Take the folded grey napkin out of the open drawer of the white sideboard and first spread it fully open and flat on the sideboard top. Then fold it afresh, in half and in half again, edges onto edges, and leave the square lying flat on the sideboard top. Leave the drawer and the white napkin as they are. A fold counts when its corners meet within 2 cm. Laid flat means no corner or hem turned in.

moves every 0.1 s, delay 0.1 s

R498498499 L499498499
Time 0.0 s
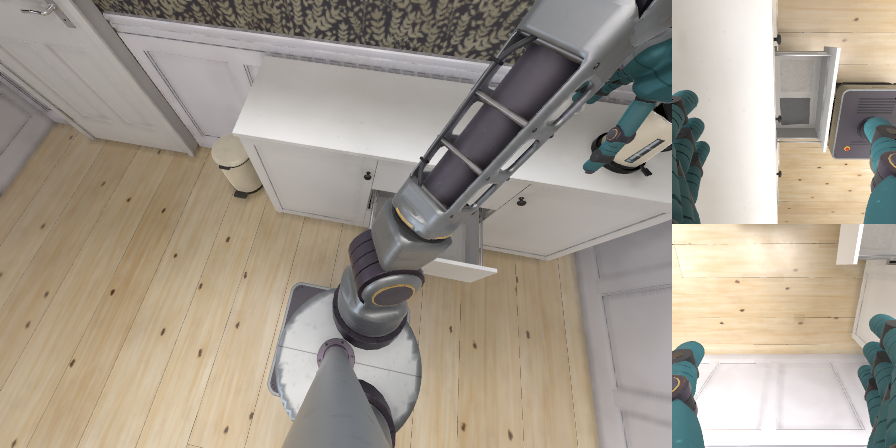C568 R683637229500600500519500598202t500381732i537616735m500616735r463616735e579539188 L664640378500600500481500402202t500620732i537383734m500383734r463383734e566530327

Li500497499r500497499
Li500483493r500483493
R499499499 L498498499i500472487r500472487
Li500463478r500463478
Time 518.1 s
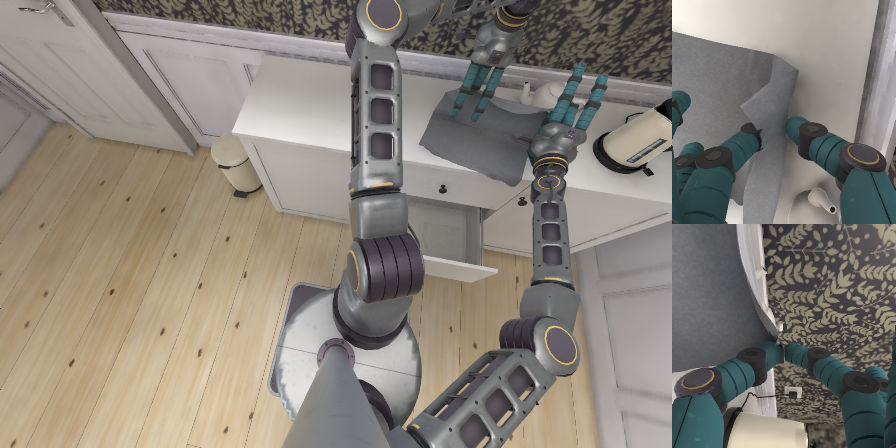C569 R686676423540506591502400506000t500483730i537642724m500510731r463624732e605655243 L618679457502599513524487596000t500516734i537375732m500490736r463376732e518591393

hold
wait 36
R496497494 L497498497
R493498489500499500500 L496499494
R491497483501497500500 L494500492501501499500
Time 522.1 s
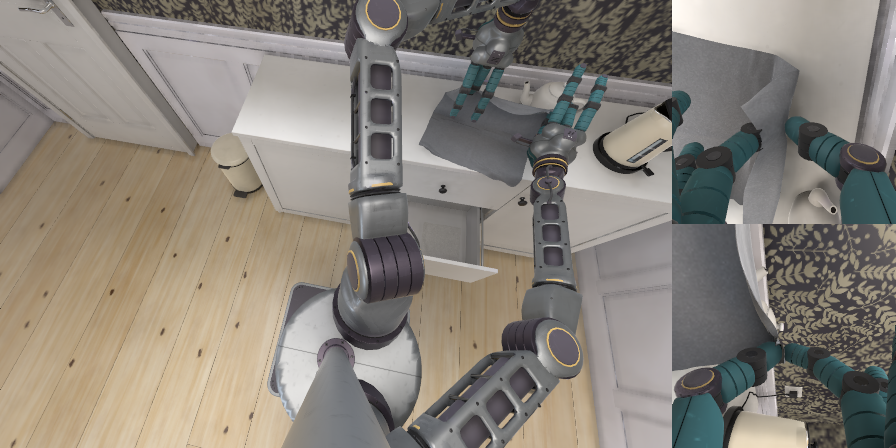C569 R685676422540506591502400506000t500483730i537642724m500510731r463624732e606655241 L617679457502599513523487596000t500516734i537375732m500490736r463376732e517591392

R489497479501496500500e511504477 L493501490501502499500
R488498477500495500500 L492501489501502500500
R487499478500495500500 L492501488500502500500
R488500479500496500500 L492502487500501499500
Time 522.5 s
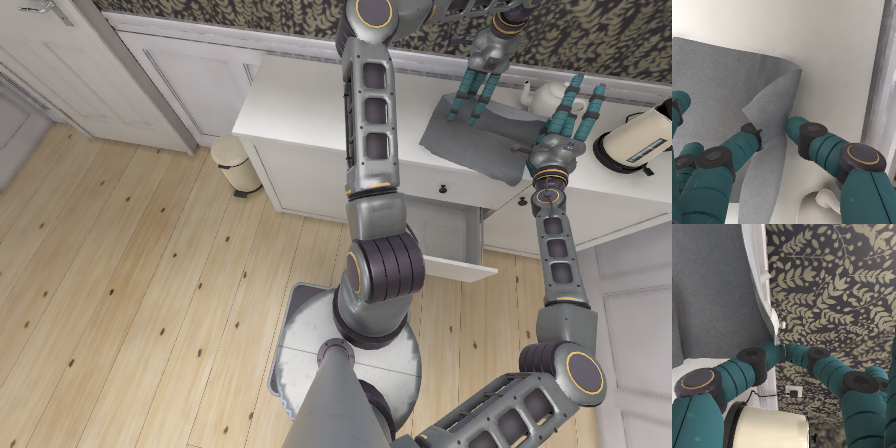C569 R681677414536506593502400506000t500483730i537642724m500510731r463624732e612653230 L615680453502599515526485595000t500516734i537375732m500490736r463376732e513589392

R487502480500496500500 L491503486
R487502480500496500500 L491503484500500500500
R488504480500496500500 L491503483500501500500t500484493
R488504480 L490504482500501500500
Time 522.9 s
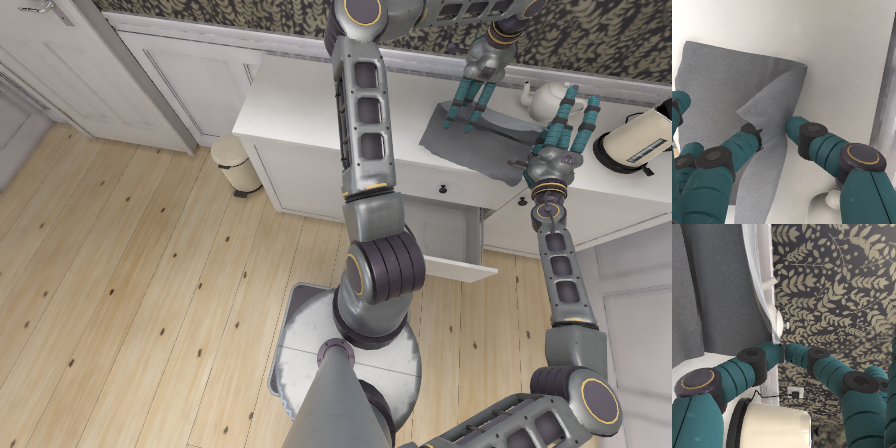C569 R676680405532506594502400506000t500483730i537642724m500510731r463624732e616655219 L612682447503599516526484595000t500516733i537375732m500490736r463376732e507587390

R488505481499497500500 L490505483500500500500e490503500
R489507481499496500500 L491506484501500499500e490504500
R490509482 L491508484e491504500
R489511482500497500500 L491509484500500500500
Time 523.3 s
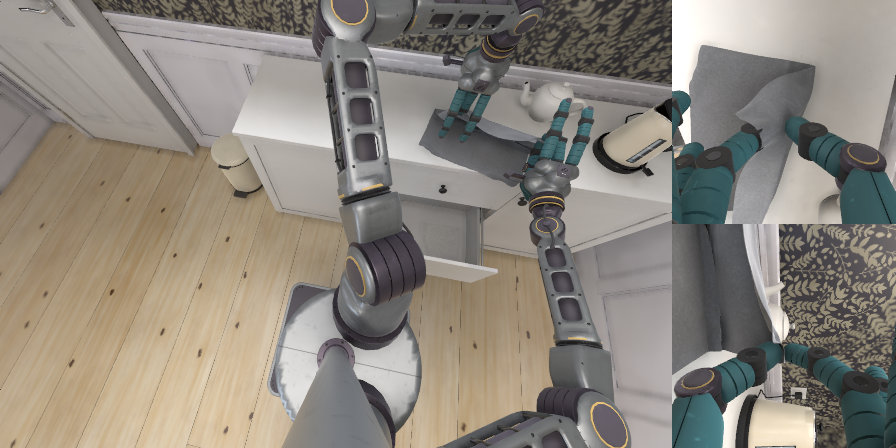C569 R673684397529507595502400507000t500483730i537642724m500510731r463624732e618657209 L609686440504598518526481595000t500516733i537375732m500490736r463376732e501585389

R489510483500497500500 L492508484501500500500
R490512483500497501500 L491508485
R491512484499496501500 L492509485500500499500
R491513485499496500500 L492510486
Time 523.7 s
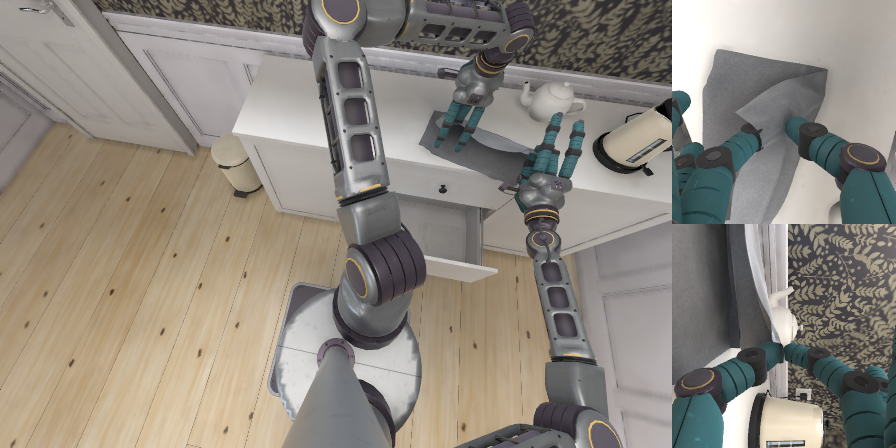C569 R668690390526508596502400507000t500483730i537642724m500510731r463624732e618663201 L606690434504598520526479594000t500516733i537375732m500490736r463376732e496584387

R492514485499497500500 L493510487500500500500
R492512488499497500500 L494507489
R494508491 L494505491500500500500
R496506493500498500500 L495503494
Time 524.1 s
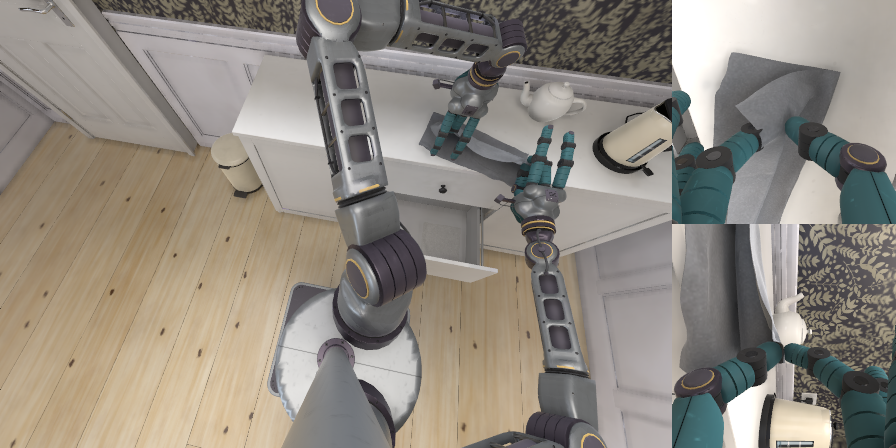C569 R665696385522510597501400510000t500483730i537642724m500510731r463624732e617670195 L603695429504598521526478594000t500516733i537375732m500490736r463376732e493584387

R497503495 L497502496
L498500497
R498499499500500501500 L499499498
hold
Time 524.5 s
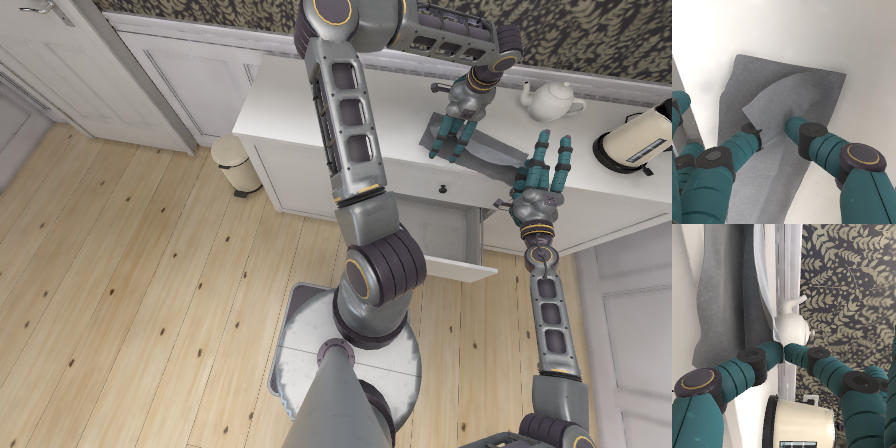C569 R665698383520510597501400509000t500483730i537642724m500510731r463624732e615674193 L602696428505598521526478594000t500516733i537375732m500490736r463376732e492584386

hold
hold
R499497499
hold
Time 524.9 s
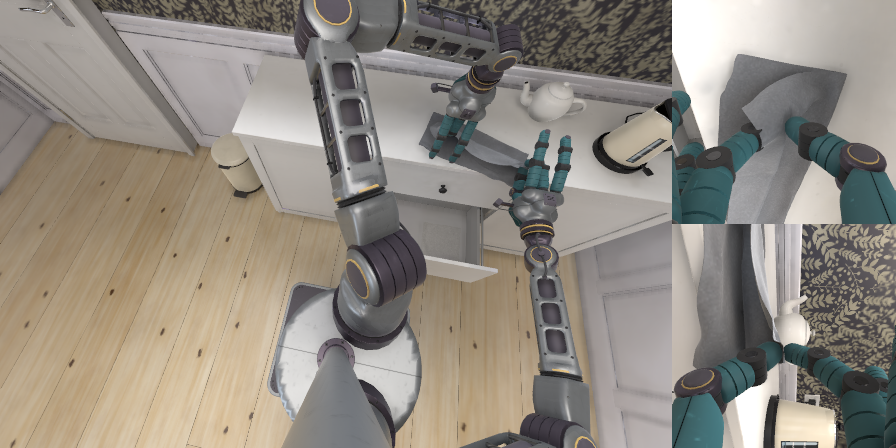C569 R665698383520510597502400510000t500483730i537642724m500510731r463624732e616674193 L603696428505598521526479594000t500516733i537375732m500490736r463376732e492584386

hold
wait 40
R500494502 L500495502e502506503
R501489505501501499500 L502491504
R503483508 L504487507
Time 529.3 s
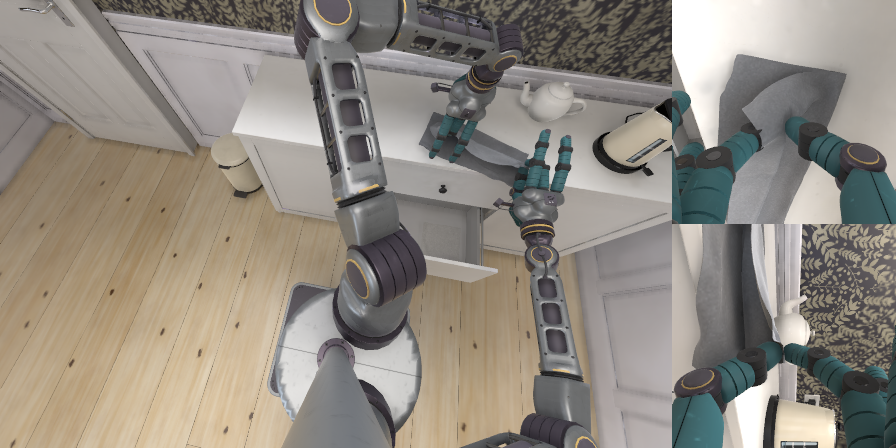C569 R665697384520510597502400509000t500483730i537642724m500510731r463624732e616673193 L603696428505598521526479594000t500516733i537375732m500490736r463376732e492584387

R504479510502502500500 L505484509499500500500
R506477512502502500500 L505483510
R505478514502502499500 L506484511499500500500
R506478514502503499500 L507484513
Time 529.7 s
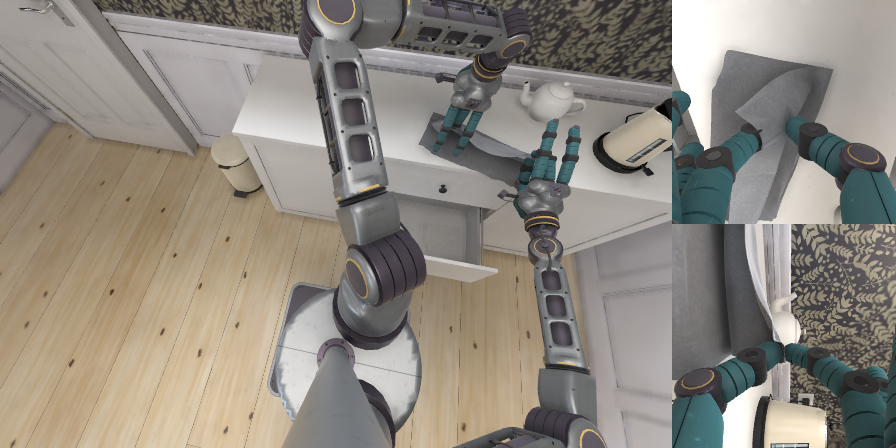C569 R667690388522507597502400507000t500483730i537642724m500510731r463624732e617669197 L605690432504598519526480594000t500516733i537375732m500490736r463376732e495584387

R507481515501503500500 L507484514499500501500
R507482516500503500500 L506484515
R508483517500503499500 L507485515499500500500
R508483517500503499500 L507486516
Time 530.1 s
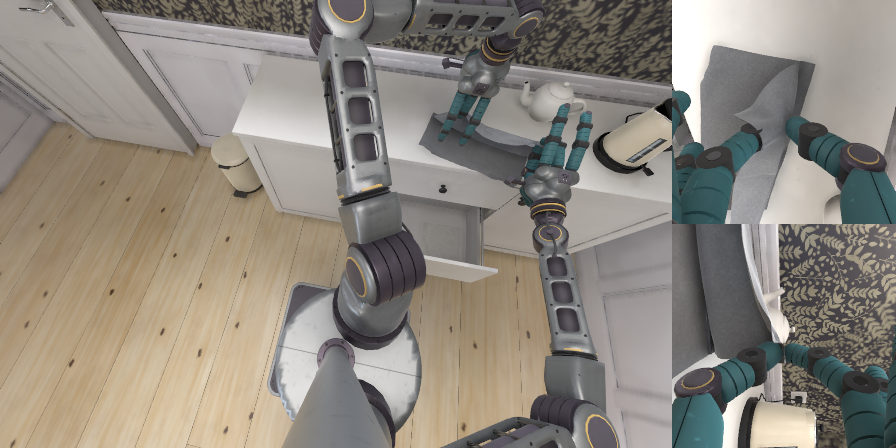C569 R671683395526506596502400506000t500483730i537642724m500510731r463624732e618662205 L608684438503598517527483595000t500516733i537375732m500490736r463376732e500584388

R508484517500503500500 L507488516500500500500e516509507
R508485518500503500500 L507489517500500500500
R508487519500504499500 L507490517500500500500
R509488519500504500500 L508491518500499500500
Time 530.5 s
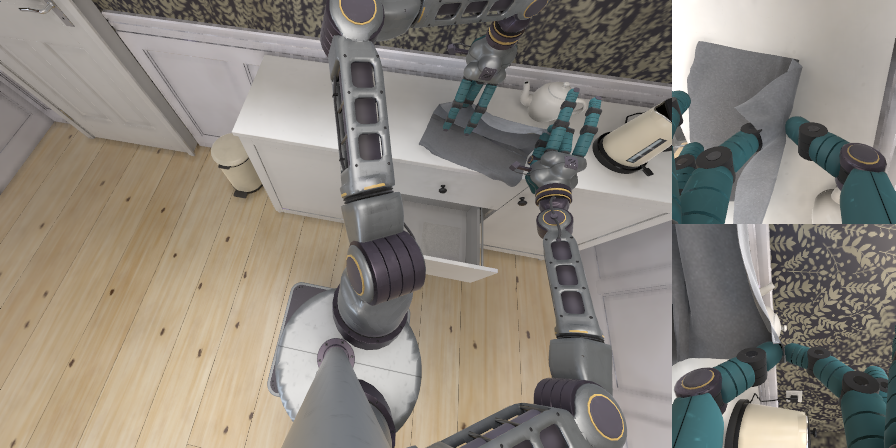C569 R675677403529506596502400506000t500483730i537642724m500510731r463624732e617656214 L612680445503599515527485595000t500516733i537375732m500490736r463376732e506586390

R509489519500504500500 L508493519500499501500
R509492520499504500500 L509497520500500501500
R508497521499504500500 L509501520500500500500
R508501520500505500500 L509507519500500500500
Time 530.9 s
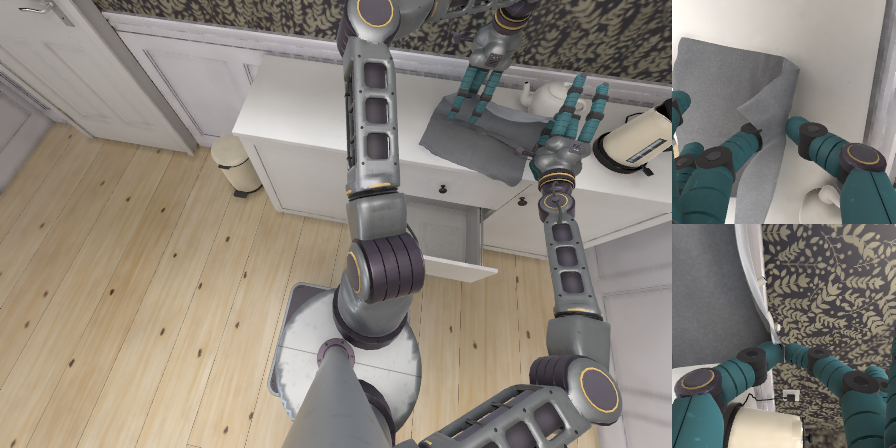C569 R680673412533506594502400506000t500483730i537642724m500510731r463624732e614651226 L616678454502599512527488596000t500516733i537375732m500490736r463376732e514589392

R507506518500505499500e484501535 L507511518500500500500
R506506515500505499500e484501531 L506510515500500500500
R504504511 L504507511
R502502507499503500500 L503504507
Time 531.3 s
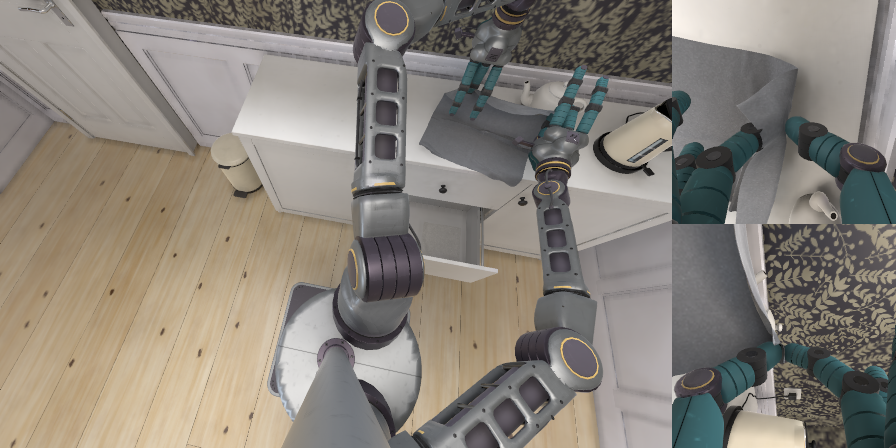C569 R684675420538507592502400506000t500483730i537642724m500510731r463624732e609650237 L620682462501600508527492596000t500516733i537375732m500490736r463376732e523595394

R501502503 L501502504
hold
hold
L499498499500500500500
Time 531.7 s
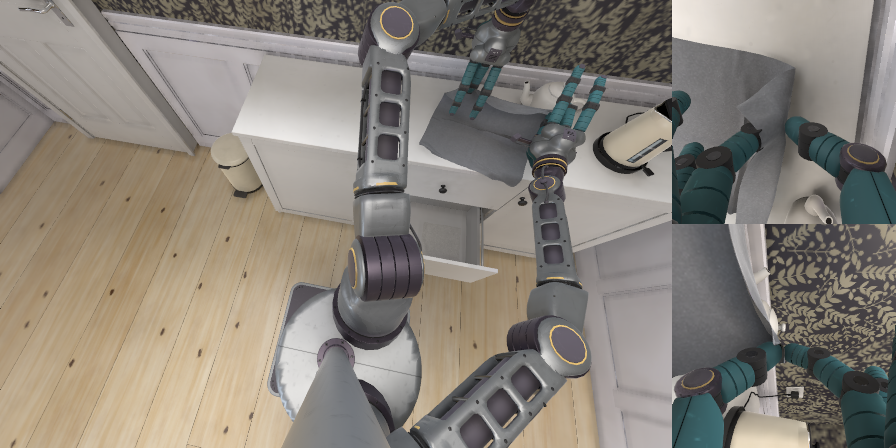C569 R685677423540507591503400507000t500483730i537642724m500510731r463624732e606651242 L621684464501600509527491596000t500516733i537375732m500490736r463376732e525597395

hold
hold
hold
hold
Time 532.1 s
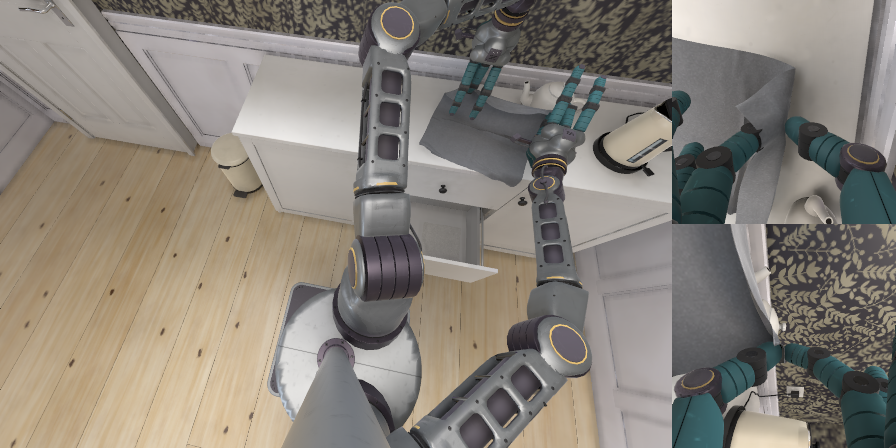C569 R685677423540507591502400507000t500483730i537642724m500510731r463624732e606650242 L621685464501600509527491596000t500516733i537375732m500490736r463376732e526597395

hold
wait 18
R496497494 L497498495
R494497489501499500500 L494498490
R491498483501497500500 L491498485501500499500
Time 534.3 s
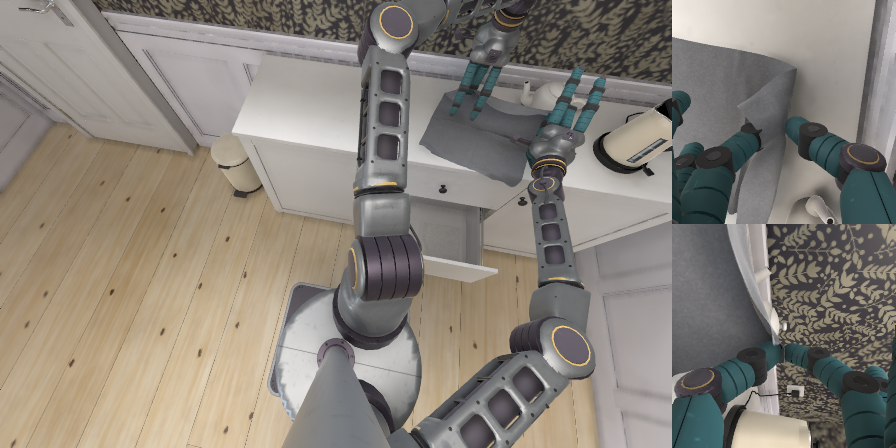C569 R685677421540507591502400507000t500483730i537642724m500510731r463624732e607649241 L620685463501600509527491596000t500516733i537375732m500490736r463376732e525597394

R488499480500496500500 L490498481501500499500
R488498478500496499500 L489498480
R488499478501495500500 L489499480500500500500
R488502479500495500500 L489502481
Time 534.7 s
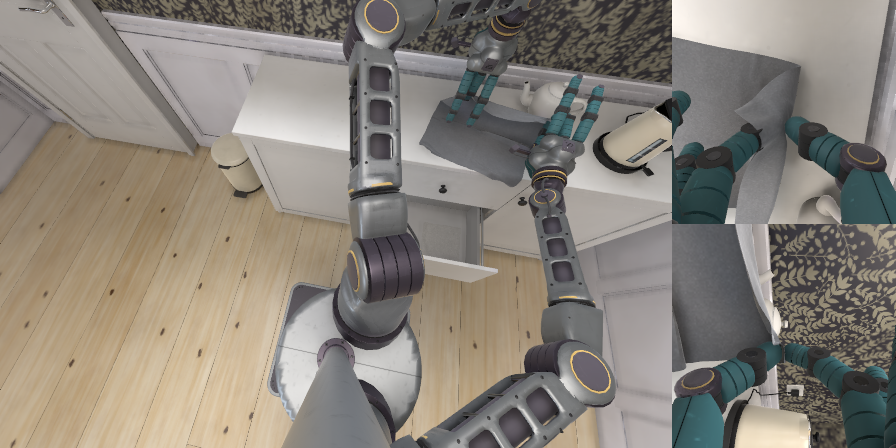C569 R681678413537507593502400506000t500483730i537642724m500510731r463624732e612650231 L617685456502599512527488596000t500516733i537375732m500490736r463376732e517593393

R488503480500496500500 L490503482e488504500
R487503481500497500500 L490502482499500499500
R487505481500497500500 L490503482
R488505480500496500500 L491504483500500500500
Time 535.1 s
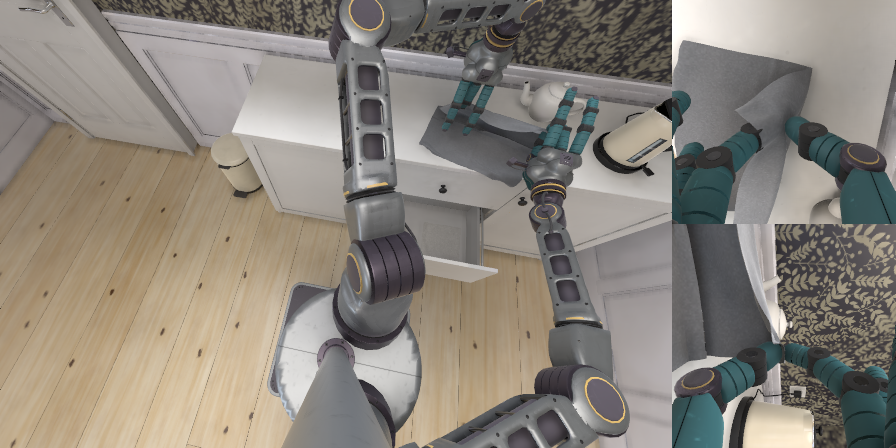C569 R677681405533507594502400507000t500483730i537642724m500510731r463624732e616652219 L613687448503599513526487596000t500516733i537375732m500490736r463376732e509591392

R489507481500496500500 L491505484
R489508482500497500500 L492506484
R489510483500497500500 L492506485
R490510483500497500500 L491507485500500500500
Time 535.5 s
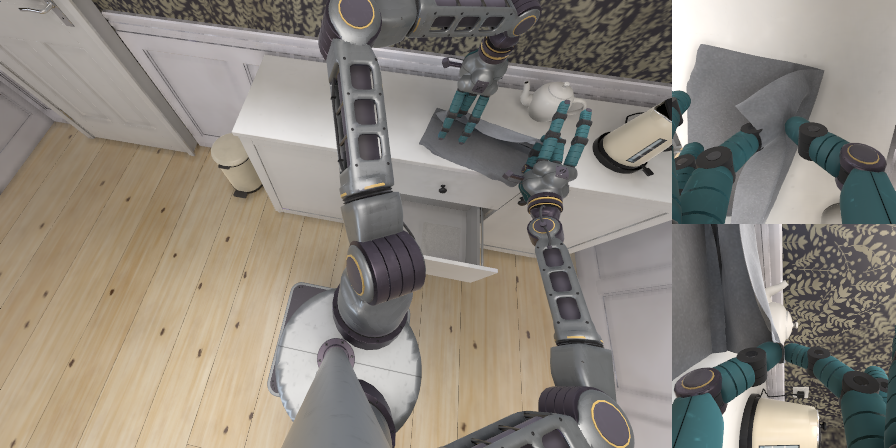C569 R673686397530507595502400507000t500483730i537642724m500510731r463624732e618655210 L610690441502599514526486595000t500516733i537375732m500490736r463376732e504589391

R490511482500497500500 L491508485
R489512483500497500500 L492508484500501499500
R490513484500497500500 L492508485e492507501
R491512485499496500500 L492509486500500500500e493507501
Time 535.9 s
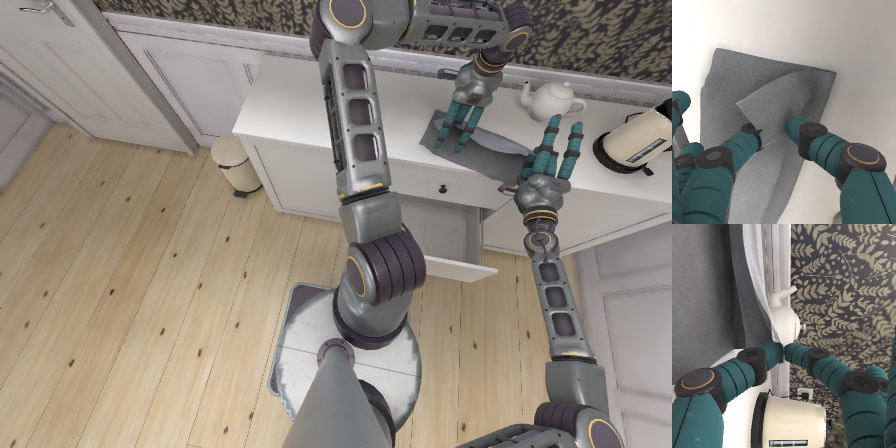C569 R669692390526508596502400508000t500483730i537642724m500510731r463624732e618662201 L607694435503599515527484595000t500516733i537375732m500490736r463376732e499588390

R492513485 L492510486500500500500
R494510487499497500500 L493508488500500500500
R493508490 L494505491
R495506493500498501500 L496503493
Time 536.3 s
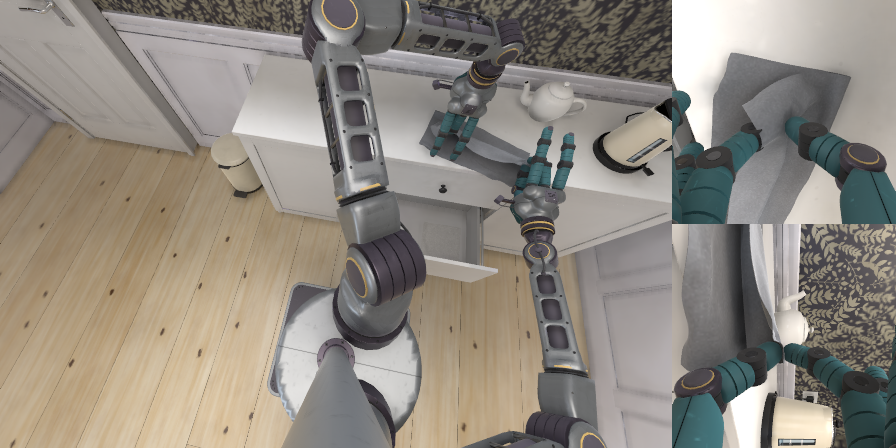C569 R666697384522510597501400510000t500483730i537642724m500510731r463624732e617670195 L604699430503599517526483595000t500516733i537375732m500490736r463376732e496588389

R496503496 L497502495
R499500497500499500500
L498498499
hold
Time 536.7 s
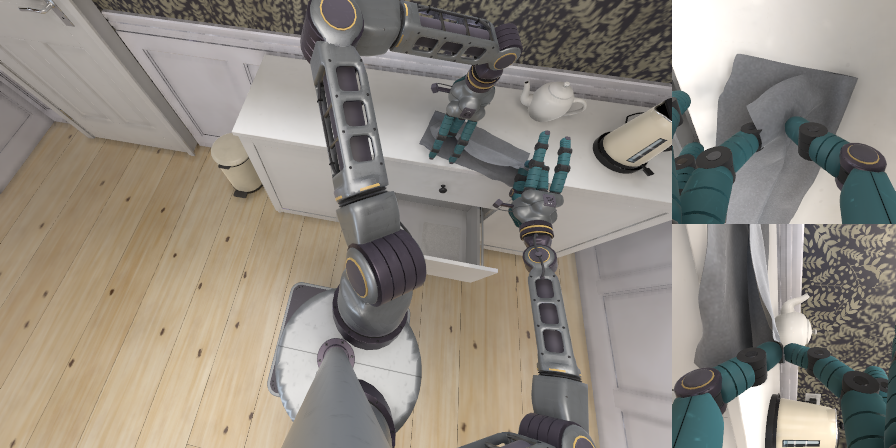C569 R666699383521510597502400510000t500483730i537642724m500510731r463624732e615675192 L604700429503599516527484595000t500516733i537375732m500490736r463376732e495588389

hold
hold
L499498499
hold
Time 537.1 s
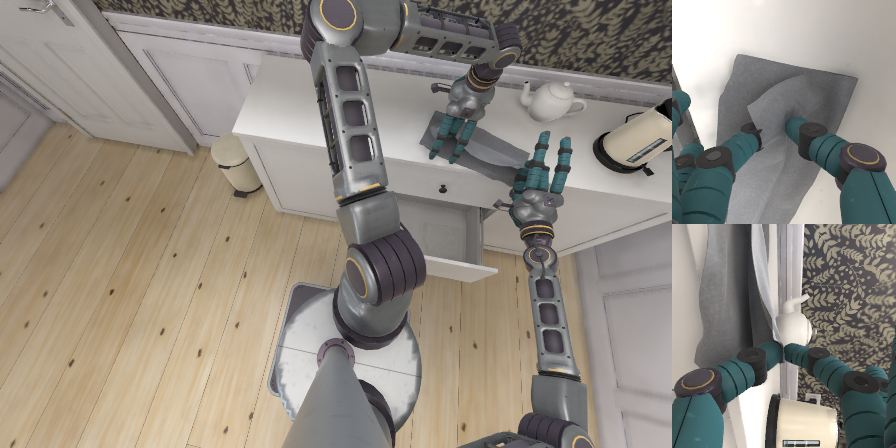C569 R666699383521510597502400510000t500483730i537642724m500510731r463624732e615675192 L604700429503599516527484595000t500516733i537375732m500490736r463376732e495588389

hold
hold
hold
hold
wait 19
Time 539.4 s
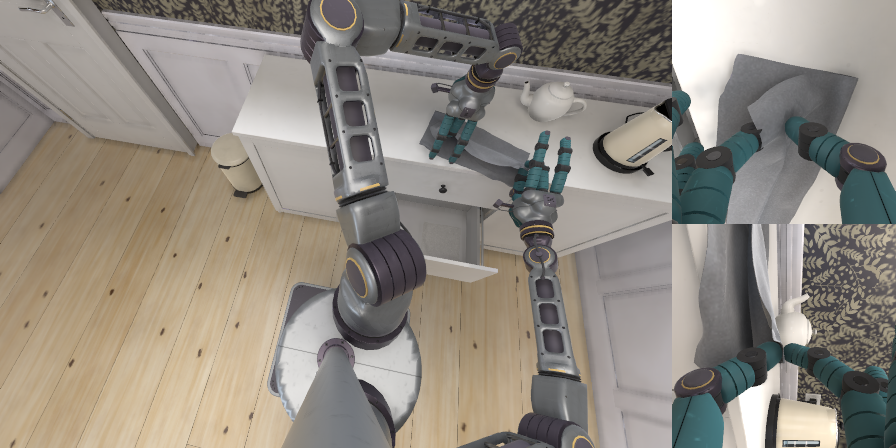C569 R665699383521510597502400510000t500483730i537642724m500510731r463624732e615675192 L604700429503599516527484595000t500516733i537375732m500490736r463376732e495588389

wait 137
R498500498 L498499499
R498502496
R498505494499500500500 L498500498
R497507492 L498500497499500500500
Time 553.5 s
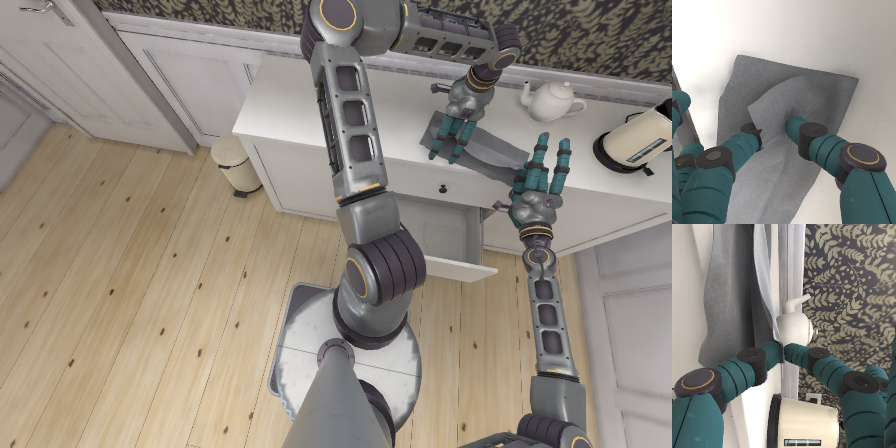C569 R665701382521510597502401510000t500483730i537642724m500510731r463624732e615676192 L603700429503599516527484595000t500516733i537375732m500490736r463376732e495588389

R497507492499500500500 L497501497
R497508492498499500500 L496502497499500500500
R497507492 L496502497499500500500
R496508492 L497502496498500500500
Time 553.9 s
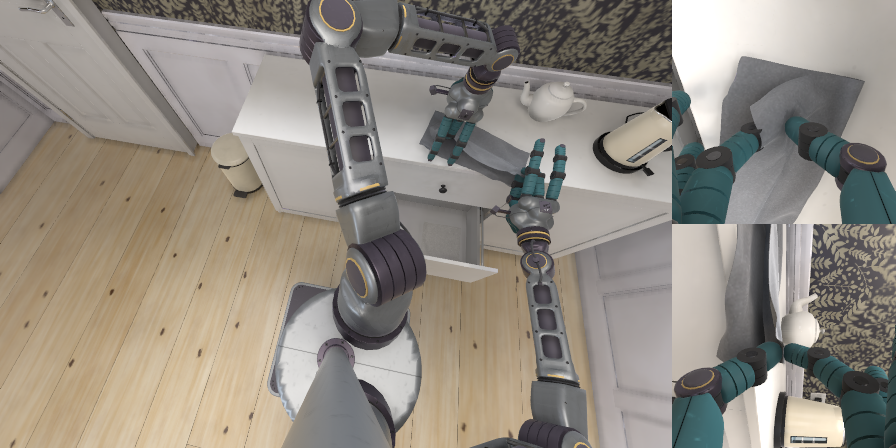C569 R665705379520512597502401512000t500483730i537642724m500510731r463624732e615676189 L602702428503599514527486595000t500516733i537375732m500490736r463376732e494589389

R495508493498499501500 L497502496
R497508493 L497502497499500501500
R498505493 L497502497
R497505495499500500500 L498501497499500500500
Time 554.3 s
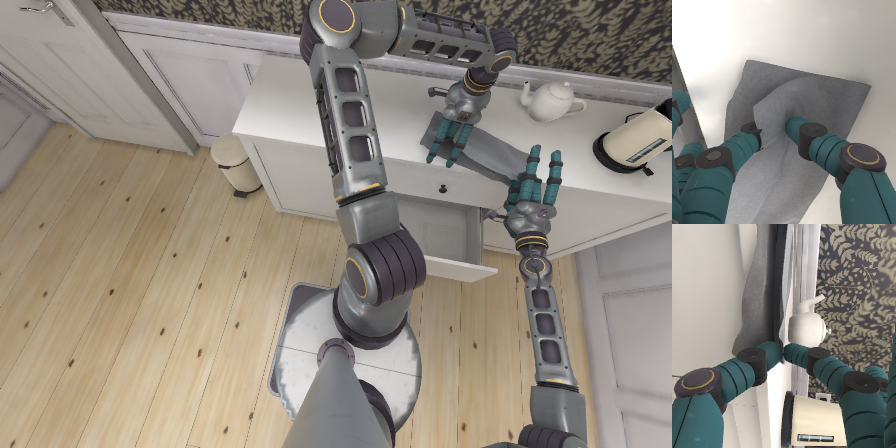C569 R663710376520514597503401514000t500483730i537642724m500510731r463624732e615677187 L602704426502599512527488596000t500516733i537375732m500490736r463376732e494590389

R498502496499500500500
R498500498 L498499499
hold
R499499499
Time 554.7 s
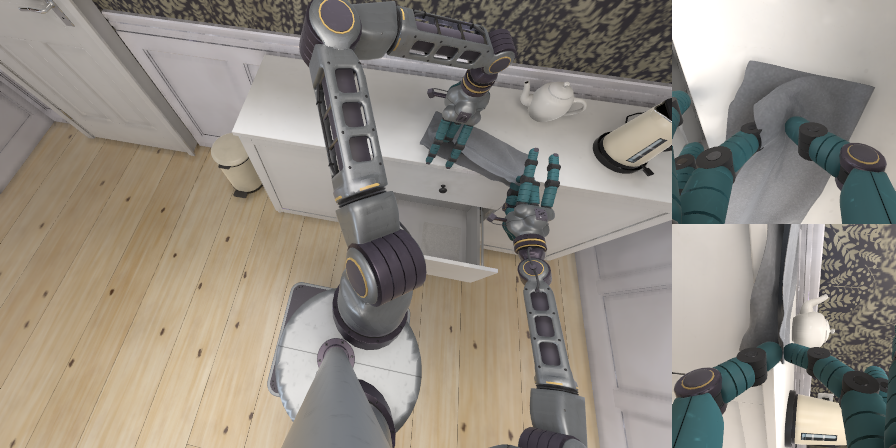C569 R663711375520515597503401515000t500483730i537642724m500510731r463624732e615677185 L601705426502599511527488596000t500516733i537375732m500490736r463376732e494591390

hold
hold
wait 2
L497497497m500523489
L496497495t500493495i500490495m500512493r500490495
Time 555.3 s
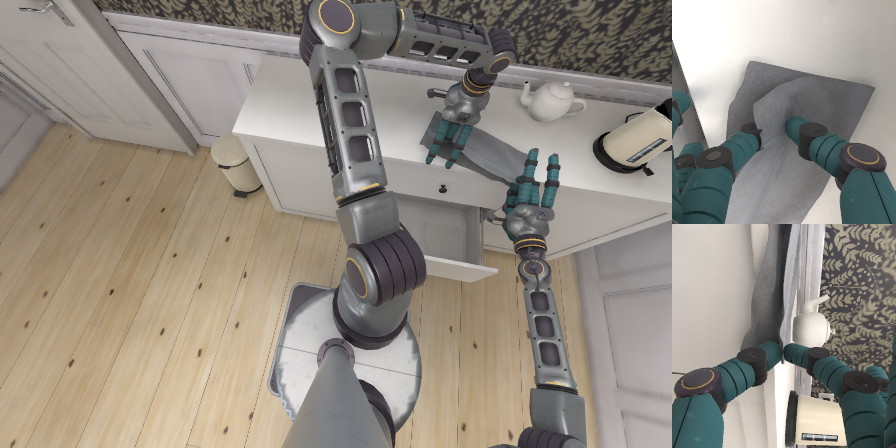C569 R663711375519515597503401515000t500483730i537642724m500510731r463624732e615677185 L601705426502599512527488596000t500516733i537375732m500490736r463376732e494591390

R498497499 L495497494t500509498i500474485m500491497r500478488
L495497493t500520499i500471482m500477499r500467480
L495497493t500523500i500473482m500474500r500477485
L495498494t500516500i500482487m500482501r500482487
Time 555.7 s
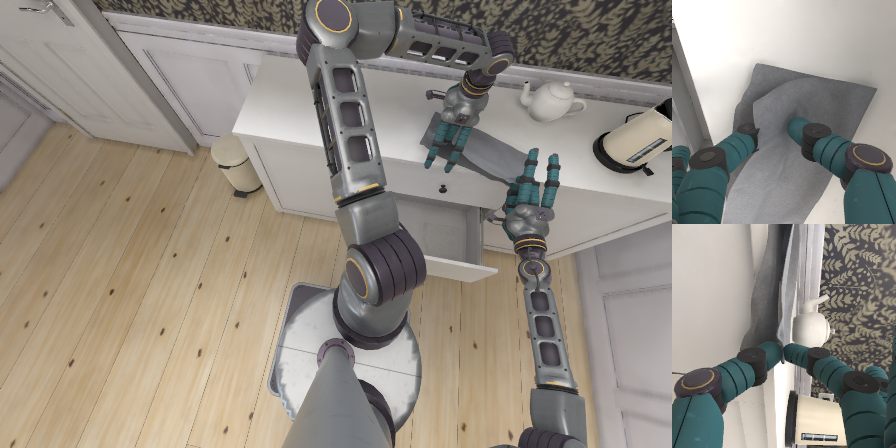C569 R663711375519515597503401515000t500483730i537642724m500510731r463624732e615677185 L600704424502599512527488596012t500523732i537353720m500482733r463354721e492589389

L494498494t500507500r500490492
L494498494
L495497493e498504501
L495497492
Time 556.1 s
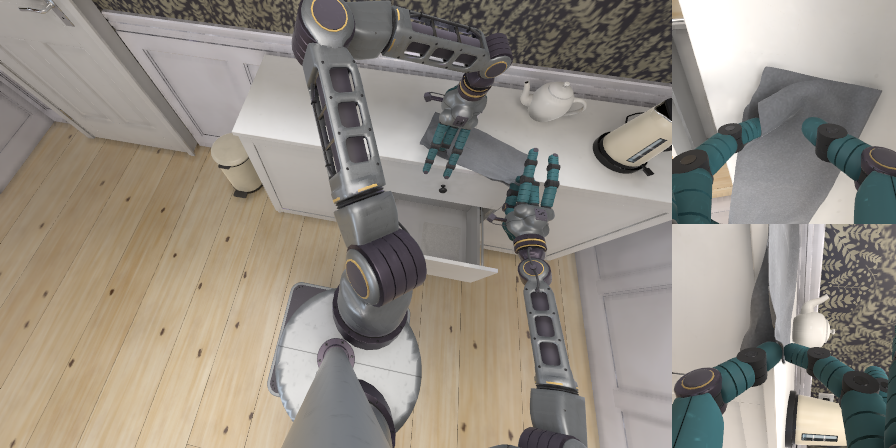C569 R663711375519515597503401515000t500483730i537642724m500510731r463624732e615677185 L598704422502599512527488596045t500538732i537338708m500465735r463336707e490588388

L494497491
L493497491
L493497490
L492496489499500500500
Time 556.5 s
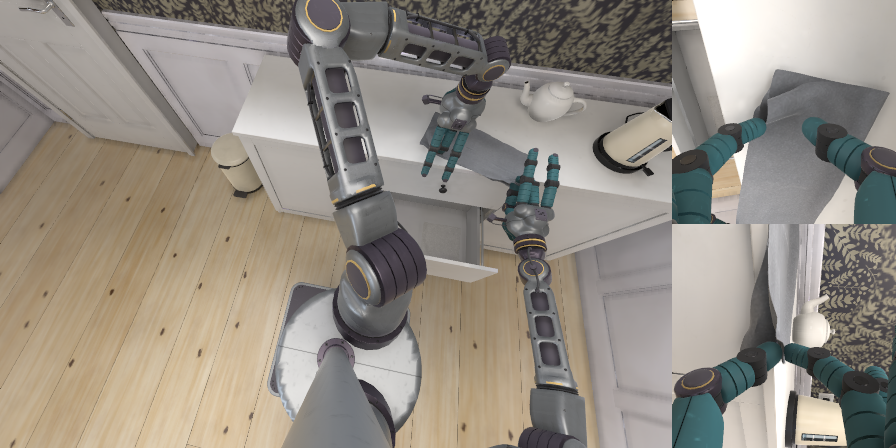C569 R663711375519515597503401515000t500483730i537642724m500510731r463624732e615677185 L596704418502599512527488596045t500538732i537338709m500465735r463335706e488588387

L492494488
L492492488
L493489488
L494486488
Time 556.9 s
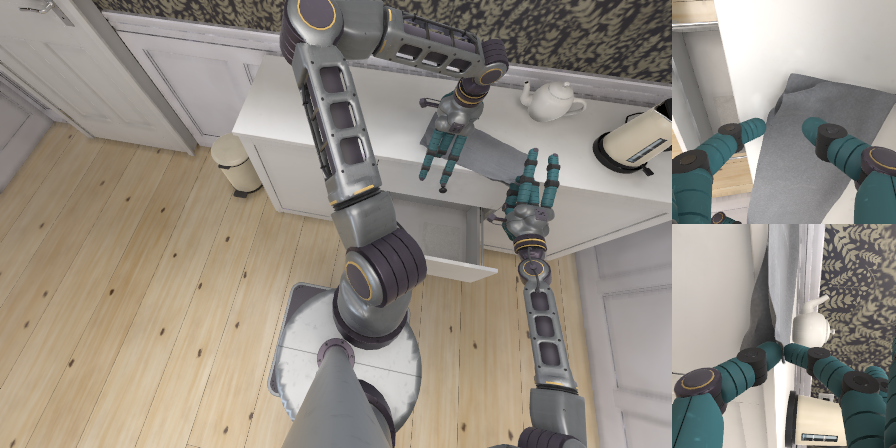C569 R663711375519515597503401515000t500483730i537642724m500510731r463624732e615677185 L593702414502599512527488596045t500538732i537338709m500465735r463335706e485585384

L496482489e498495497
L498479491e500495498
L500477494e503494498
L502477497
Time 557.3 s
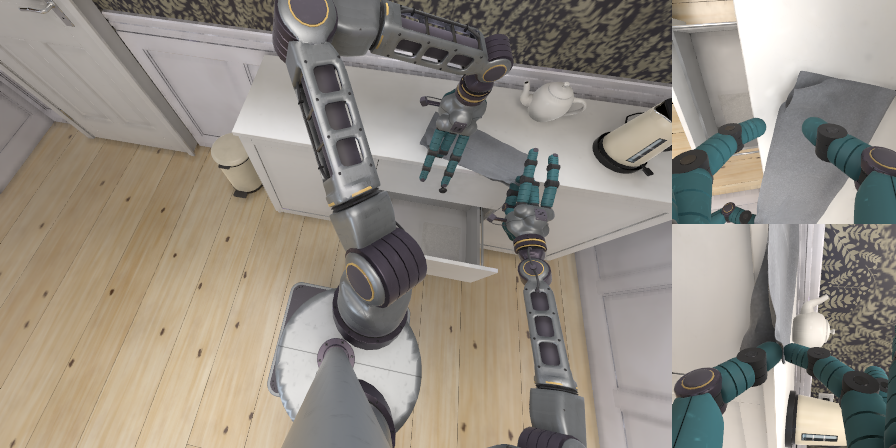C569 R663711375519515597503401515000t500483730i537642724m500510731r463624732e615677186 L592695409503599512527488596045t500538732i537338709m500464735r463335706e482581382

L503481499
L502485500
L501491500
hold
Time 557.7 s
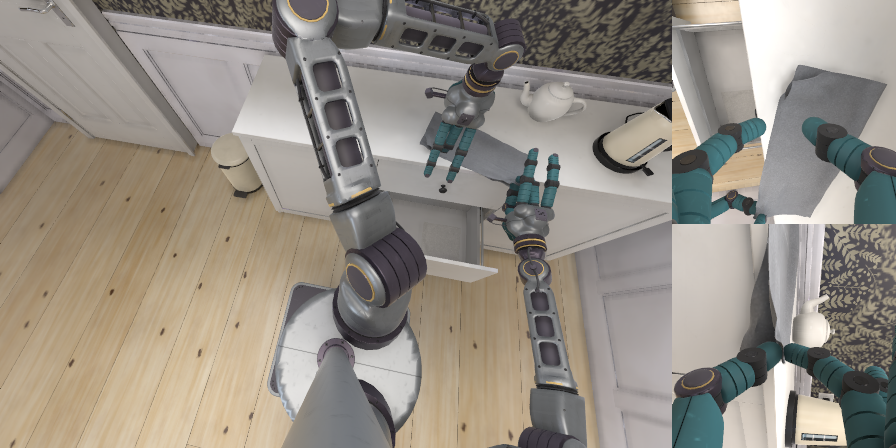C569 R663711375519515597503401515000t500483730i537642724m500510731r463624732e615677186 L593688409502599511527489596045t500538732i537338709m500464735r463335706e483578380

hold
hold
hold
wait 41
L501501505
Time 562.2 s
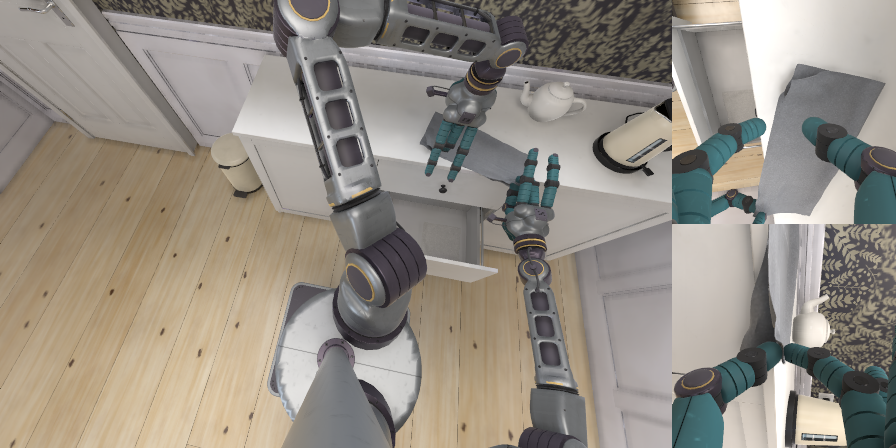C569 R663711375519515597503401515000t500483730i537642724m500510731r463624732e615677186 L593687409502599511527489596045t500538732i537338709m500464735r463335706e483578380

L504504511
L507507518
L510509522501500500500e514514512
L511510524e515516513
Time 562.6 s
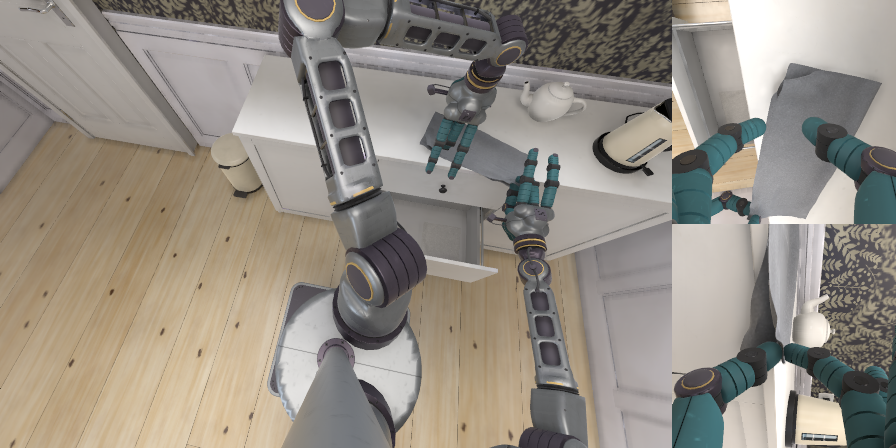C569 R663711375520515597503401515000t500483730i537642724m500510731r463624732e615677186 L595689414502599511527489596045t500538732i537338709m500464735r463335706e486579382

L511511524502500499500e515515512
L510510524e514514510
L510511524e514515510
L509513523e513517510
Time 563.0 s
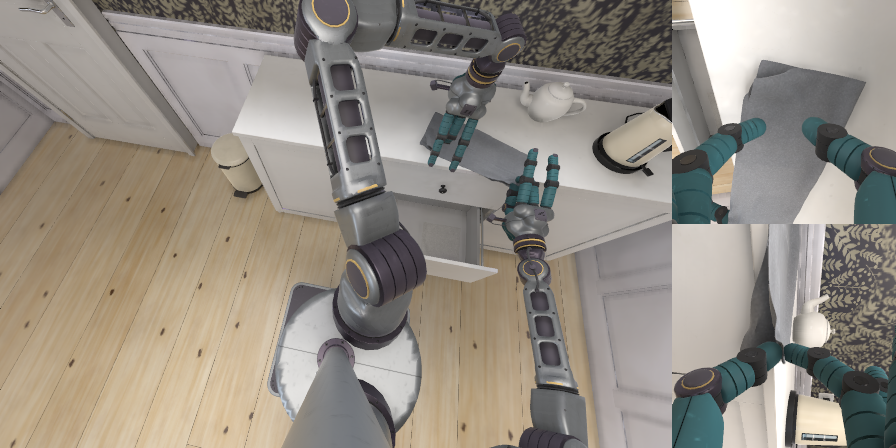C569 R663711375520515597503401515000t500483730i537642724m500510731r463624732e615676185 L600695424501599511527489596045t500538732i537338709m500464735r463335706e493586387

L508514521e511516509
L505515515e508515507
L502514509e504512505
L500510504e502510504
